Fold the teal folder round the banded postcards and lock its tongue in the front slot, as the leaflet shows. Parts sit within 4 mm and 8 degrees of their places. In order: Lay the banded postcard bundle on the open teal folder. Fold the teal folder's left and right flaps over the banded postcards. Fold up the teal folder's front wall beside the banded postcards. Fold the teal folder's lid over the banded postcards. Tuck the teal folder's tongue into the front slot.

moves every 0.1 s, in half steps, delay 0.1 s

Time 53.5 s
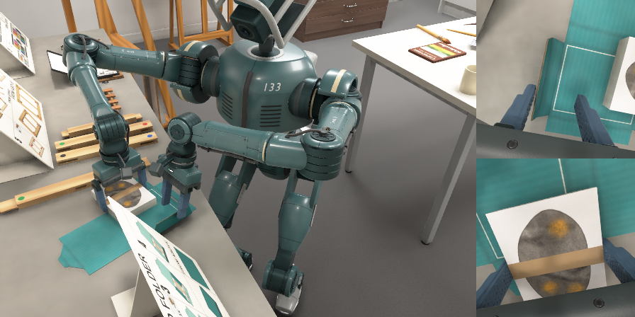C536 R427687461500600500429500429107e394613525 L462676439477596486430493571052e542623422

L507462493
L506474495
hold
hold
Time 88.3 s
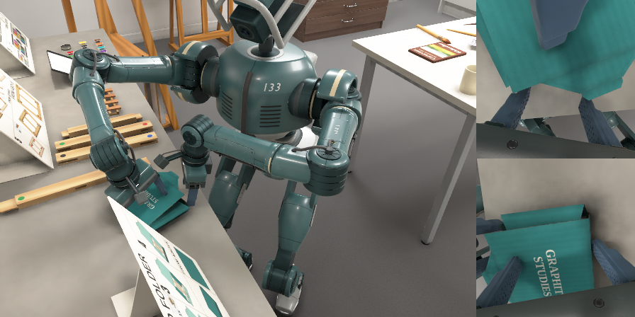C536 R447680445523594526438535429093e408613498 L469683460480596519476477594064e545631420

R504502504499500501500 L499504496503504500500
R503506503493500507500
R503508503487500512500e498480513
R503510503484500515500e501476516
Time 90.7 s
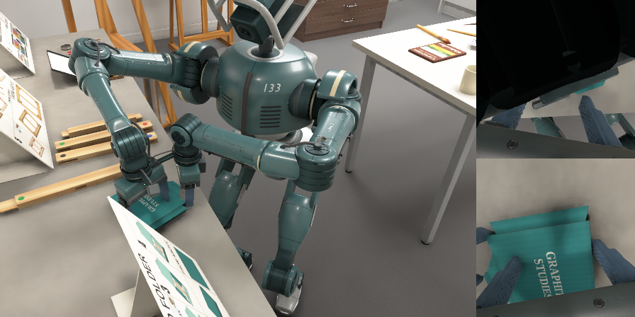C536 R447683445509599509435513425094e408608502 L467683460490598517472481594064e539630422

R503512503512500489500
R501512504509500492500
hold
hold
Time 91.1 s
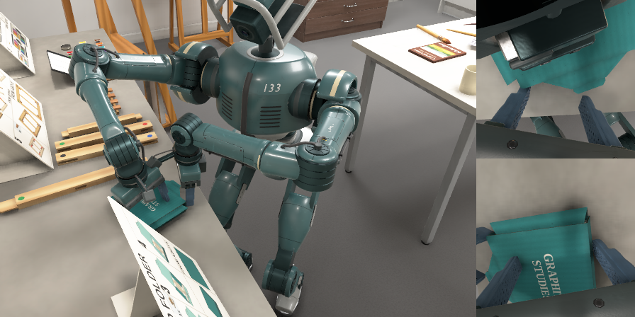C536 R447684445515598516436522427094e408611500 L468683460490598517473481594064e540630422

R501506504497500503500
R501504504493500507500
R503502503490498509500
R501502501491498511500 L499500499
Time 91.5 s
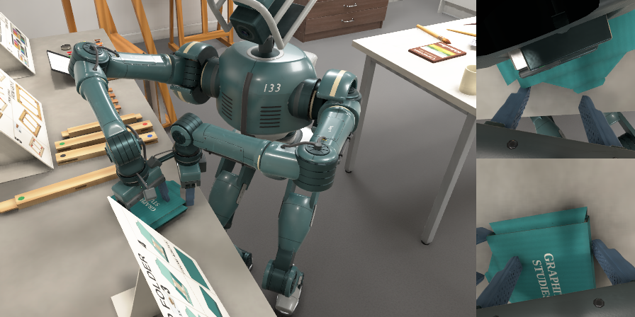C536 R447684445512598512435517426093e408610501 L468683460490598517473481594064e540630422

R501504501
hold
hold
R500502500500500500500 L499496499497502494500
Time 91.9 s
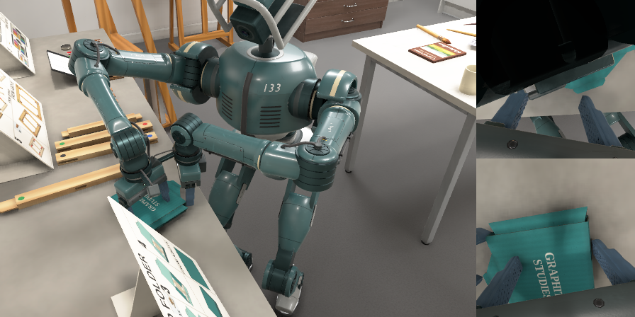C536 R448683445509599509435513425093e408608502 L468683460490598517472481594064e540630422

R499500499503500497500 L499494499496504490500
R497502497509500492500 L497492500495504491500
R497506497515500487500 L497496500493502495500
R499510499514500485500 L496498498
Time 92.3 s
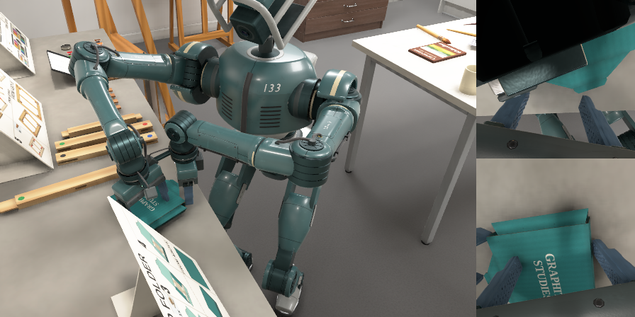C536 R447683445513598514436519426093e408609501 L467681460496599515473485595064e537629423

R499512499511500488500 L496500496
R500508500507500493500
hold
R501506501495500507500 L499500499501500501500
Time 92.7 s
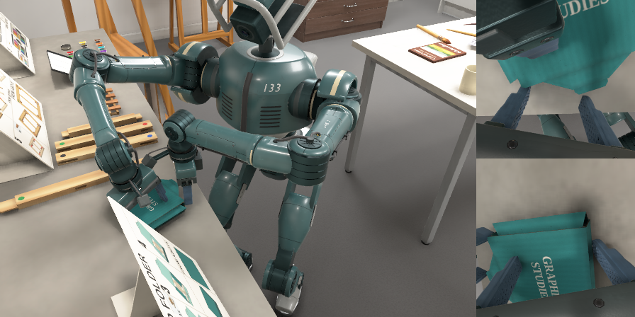C536 R447684444520596521437529428094e408613499 L467681460496599514473486595064e536628424

R501504501489500512496 L497502500
R503500503484500515500e501472513 L497506500501496507500
R503496503484500515500 L499508501501494510500
R503500503490500509500 L500508500502498509500
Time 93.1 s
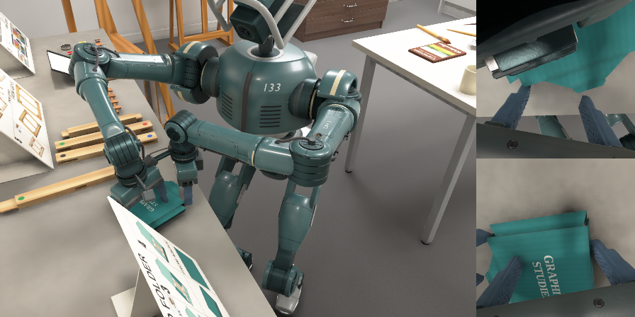C536 R447684444512599512435517426090e408610500 L467682460493599514471485595064e537628423

R501502501496500504500 L500506500501500504500
R501504501
hold
hold
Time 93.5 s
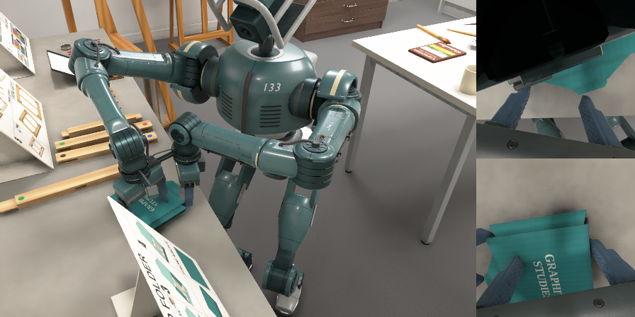C536 R447683444509599510435513425089e408608502 L467683460490598514471483594064e539629422

L493500504496490493500
L487498506492480488500
L486500505489480497500
L489504502484486509500
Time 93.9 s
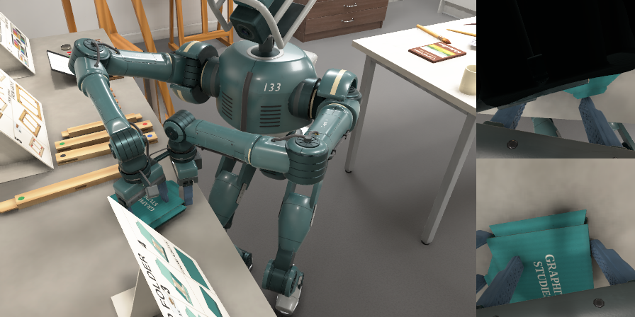C536 R447683445509599510435513425090e408608502 L466683461494599510461489592065e535628424

L492504500479490519500
L492506497477488526500
L490504495478488533500
L489504494479486537500
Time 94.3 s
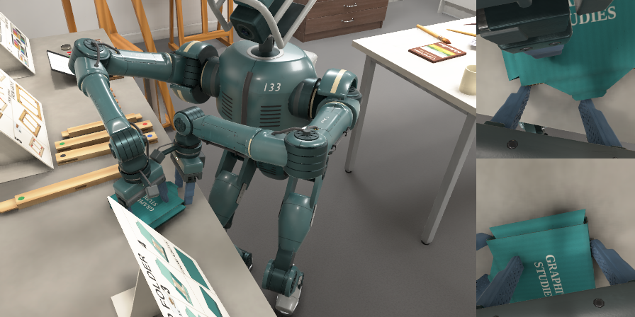C536 R447683445509599510435513425090e408608502 L465684461480598494455496589064e535625425

L488502492481484539500
L486500491481482541500
L486498491481482541500
L486498491482484540500
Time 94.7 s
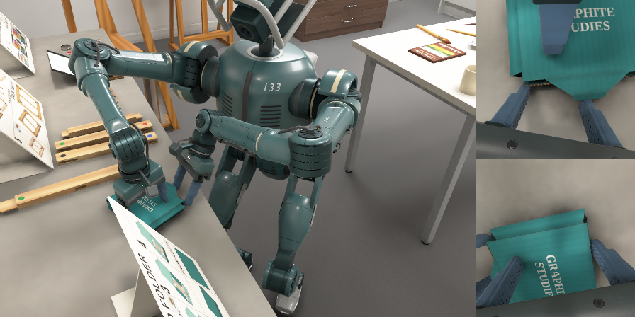C536 R447683444509599509435513425090e408608502 L464685461456586477446495584064e537623424

L489498494485484535500
L490498495488484529500
L493498495492488521500
L496496498
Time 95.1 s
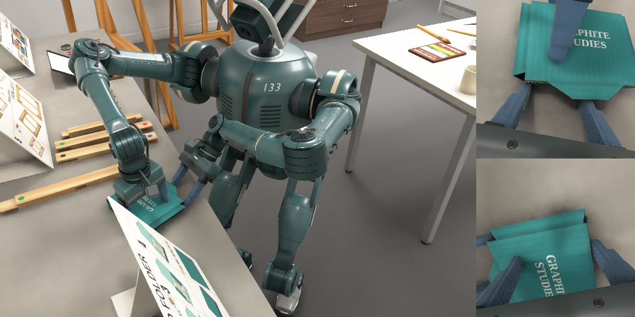C536 R447683444509599509435513425090e408608502 L463685460441572462439491579064e535626425

L507496502511524485500
L519494507523554463500
L522488504534560467500
L518482502544550477500
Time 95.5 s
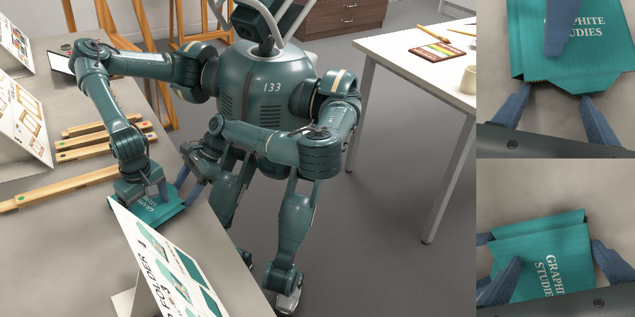C536 R447683444509599509435513425090e408608502 L465684461446583484457489590064e541623422

L510478499546528486500
L500476497544506490500
L489486497530484489500
L486496496509470484500
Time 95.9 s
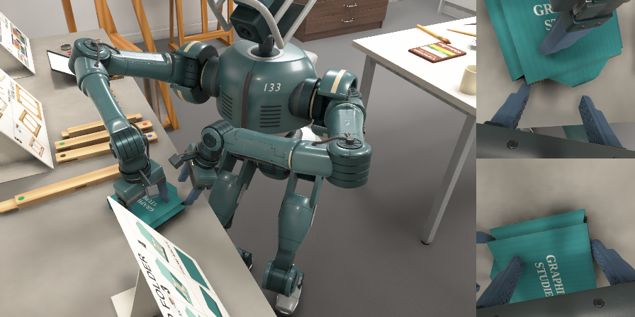C536 R447683444509599509434513426090e408608502 L466681460455587520468463587064e555625418

L487508498486474475500
L490514498472486471500
L490514498473490476500
L492512497480490483500
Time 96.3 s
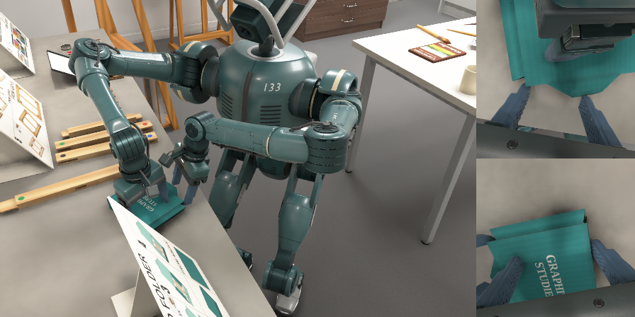C536 R447683444509599509435513425090e408608502 L464682460470595504449481584065e544619422

R501500501 L493510495487490488500
R501496501 L493510495488490489500
L495510497488494489500
R501496501 L497508497488498492500
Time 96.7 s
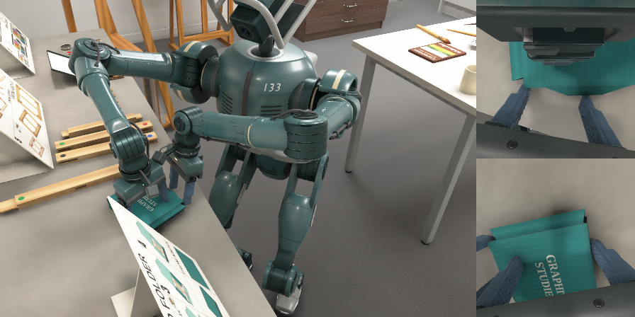C536 R447683444508599509435513425090e408607502 L463683460480598492441495581064e534616427

L497506497492500497500
hold
hold
R501500501506500495500 L497500500501500499500
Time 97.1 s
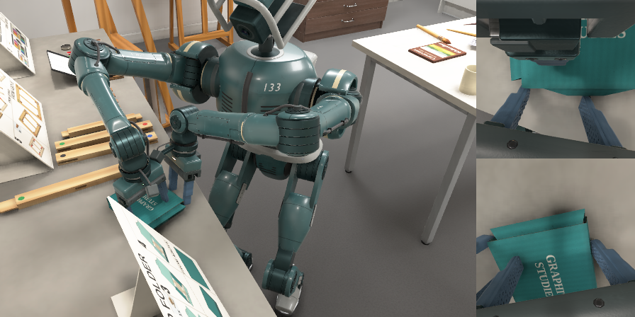C536 R447683444508599509435512425090e408607502 L463684460483598487440500580064e531614430

R501502501509500489500 L497500503502500496500
R499506501512500487500 L496500501500502494500
R499508501516500485500 L496498501500502492500
R500510500516500485500 L496498498502500490500
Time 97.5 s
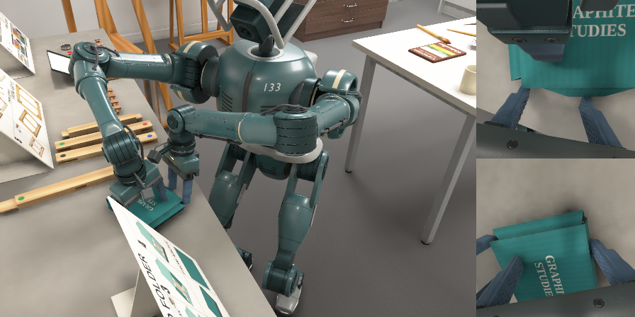C536 R447683444515598516436522427090e408610501 L463684461487598488441501581064e529615430

R500508500513500488500 L496498496503500489500
R501506501509500492500
hold
hold
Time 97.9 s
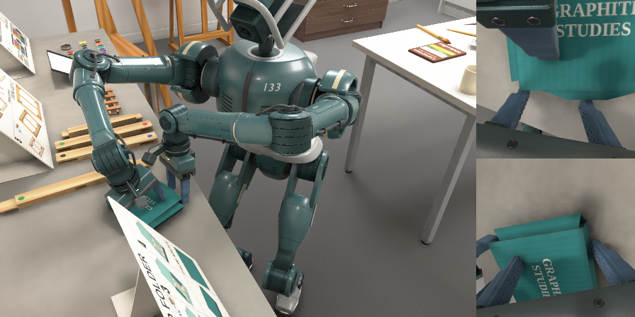C536 R446684444522595523437531429090e408613498 L462684461493599491441503581064e527615431

hold
R503502503499500501500 L496502501500498500500
R501500501496500504500 L494504503501494501500
R501496501493500507500 L491504502498490504500
R501492501491500508500 L492506500497488508500e497492505
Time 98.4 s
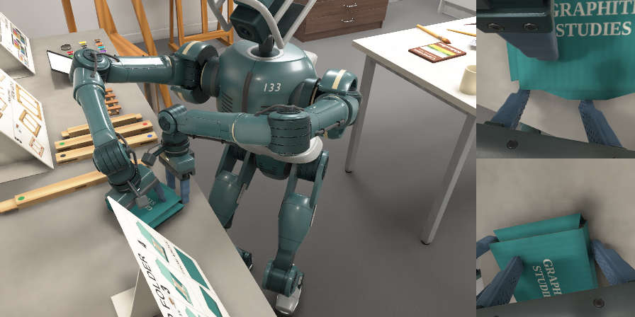C536 R446684444520596521437529428090e408613499 L462684461493599491439503579064e526616432

R503492503490500509500 L492506497497486508500
R503492503490502509500 L495504494495486507500
L495502494
hold
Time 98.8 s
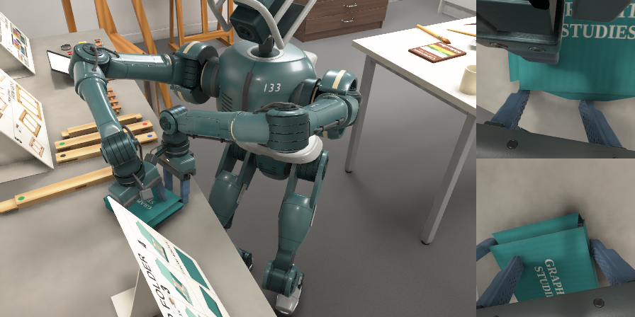C536 R446682444513598514435519426090e408610501 L461685461490599488432502573064e526615433

R501500501499500501500
hold
hold
L493498501497496503500
